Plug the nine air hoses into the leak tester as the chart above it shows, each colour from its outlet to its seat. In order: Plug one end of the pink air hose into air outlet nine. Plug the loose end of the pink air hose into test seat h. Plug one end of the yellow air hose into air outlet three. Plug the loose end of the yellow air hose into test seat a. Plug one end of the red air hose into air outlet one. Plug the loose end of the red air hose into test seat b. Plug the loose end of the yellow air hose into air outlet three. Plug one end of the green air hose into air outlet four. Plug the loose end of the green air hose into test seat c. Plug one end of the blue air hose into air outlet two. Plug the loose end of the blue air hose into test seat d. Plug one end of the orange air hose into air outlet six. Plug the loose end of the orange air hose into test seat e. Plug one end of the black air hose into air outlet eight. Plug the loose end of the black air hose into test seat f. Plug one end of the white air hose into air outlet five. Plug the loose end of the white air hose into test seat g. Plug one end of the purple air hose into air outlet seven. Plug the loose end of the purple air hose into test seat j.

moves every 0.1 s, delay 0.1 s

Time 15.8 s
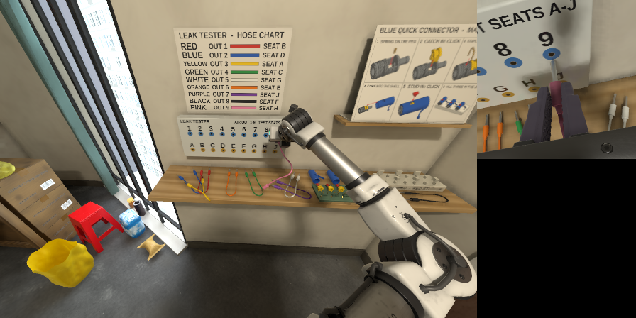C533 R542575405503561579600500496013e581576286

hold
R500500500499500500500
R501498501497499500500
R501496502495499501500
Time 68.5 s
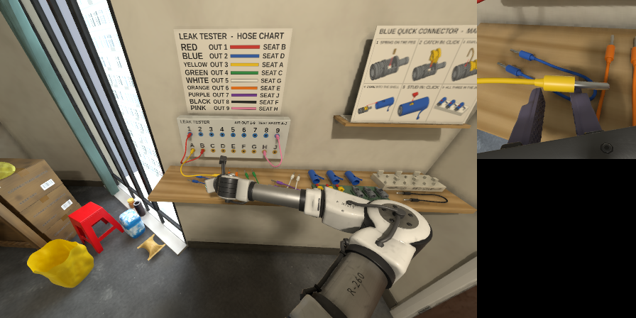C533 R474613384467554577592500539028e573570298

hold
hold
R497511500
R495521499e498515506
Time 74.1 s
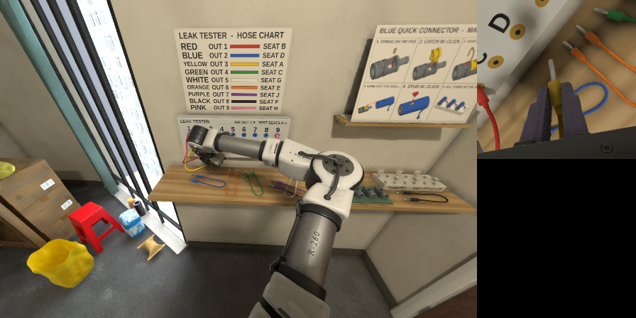C533 R476595398509577564582531451013e549553316

R495465508504475481500e500501501
R488466509504476483500e494499504
R483470512503479485500e488491504
R483479516502486489500
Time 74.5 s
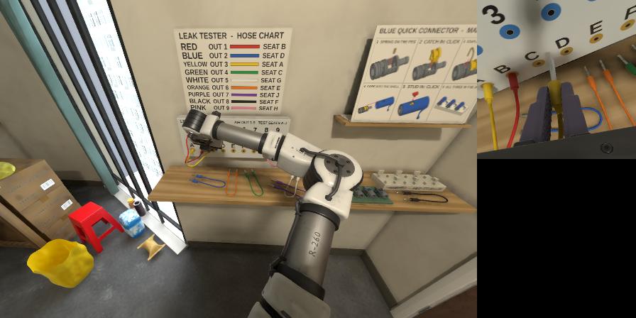C533 R472580402504571570599508486013e548552316

R487489519501493495500
R493497513501497498500
hold
hold
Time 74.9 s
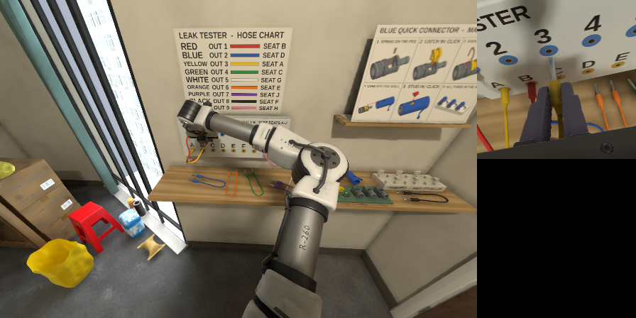C533 R468576408503570572600500496013e542550319

hold
R500499501502500500500e502505501
R501498503504499500500e504509502
R501499506503499500500e502510503
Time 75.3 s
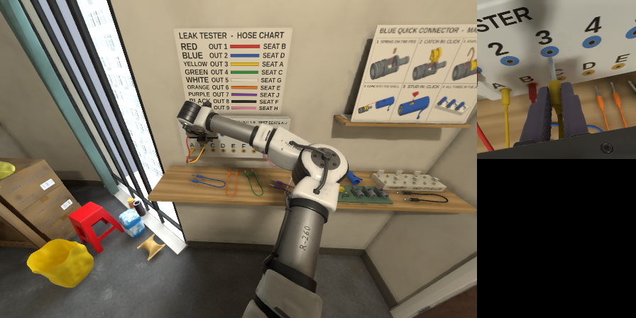C533 R468576408503568573600500496013e542550319

R500500508e498510505
R500500510e495508506
R501500512
R501500515
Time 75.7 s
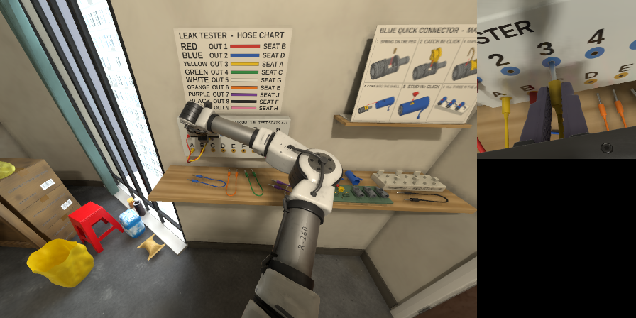C533 R468575411502567575600500497013e542554321

R500500517501500500500
R500500517
R501500517
R501500513
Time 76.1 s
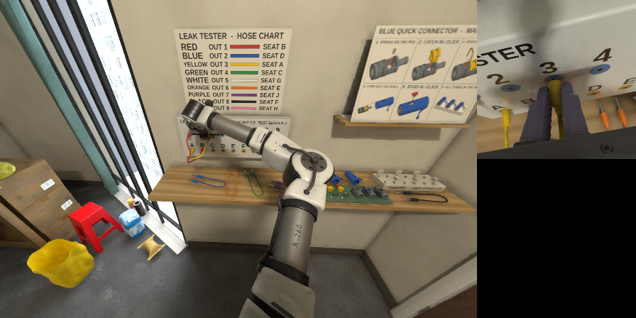C533 R468576417503567574600500497013e539555323

hold
hold
R500500505502500500514
R499500502
hold
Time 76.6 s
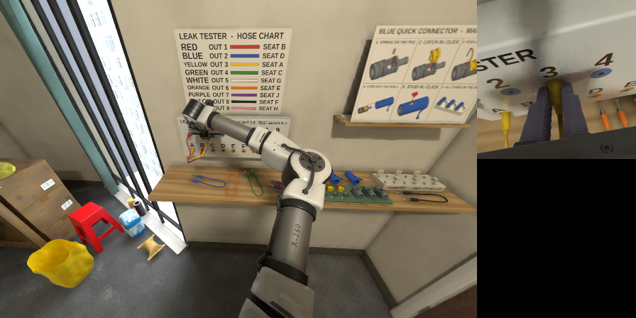C533 R468576418503567574600500496013e538556324

R500500502
hold
R501497497
R505483483500499500500
